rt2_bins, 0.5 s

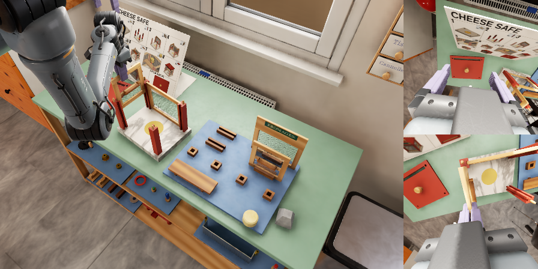R 361 -13 264, 0 0 -100, -12 -99 0, 7. L 587 259 341, 0 0 -100, 0 -100 0, 94. Base. Camera -177 -714 978, 52 34 -79, 55 -84 0

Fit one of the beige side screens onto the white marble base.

0 127 128 119 128 128 128 255 128 128 128 128 128 128 0 128 128 128
